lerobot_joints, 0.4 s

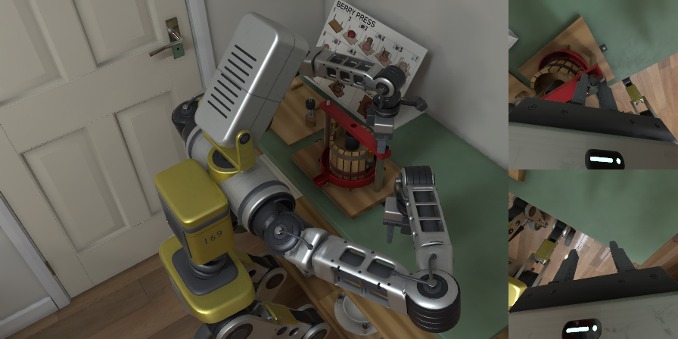R joints 121 71 -117 129 -80 86 12, 330 -271 151, 0 0 -100, 69 -73 0, 58. L joints 101 5 -89 74 -79 95 -156, 459 -34 202, -1 0 -100, -71 -70 1, 20. Torso joints 330. Base. Camera -283 -771 1198, 31 62 -72, 85 -52 -9
{"right_j1.pos": 121.1, "right_j2.pos": 71.1, "right_j3.pos": -116.6, "right_j4.pos": 129.3, "right_j5.pos": -80.4, "right_j6.pos": 86.2, "right_j7.pos": 12.1, "right_grip.pos": 53, "left_j1.pos": 101.4, "left_j2.pos": 5.1, "left_j3.pos": -89.3, "left_j4.pos": 74.2, "left_j5.pos": -79.1, "left_j6.pos": 94.7, "left_j7.pos": -155.8, "left_grip.pos": 18, "t1.pos": 330.3, "forward.pos": 0.0, "left.pos": 0.0, "turn_left.pos": 0.0}

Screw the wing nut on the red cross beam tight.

{"right_j1.pos": 121.1, "right_j2.pos": 71.1, "right_j3.pos": -116.6, "right_j4.pos": 129.3, "right_j5.pos": -80.4, "right_j6.pos": 86.1, "right_j7.pos": 12.1, "right_grip.pos": 53, "left_j1.pos": 101.4, "left_j2.pos": 5.0, "left_j3.pos": -89.0, "left_j4.pos": 73.9, "left_j5.pos": -79.6, "left_j6.pos": 94.9, "left_j7.pos": -161.7, "left_grip.pos": 51, "t1.pos": 330.3, "forward.pos": 0.0, "left.pos": 0.0, "turn_left.pos": 0.0}
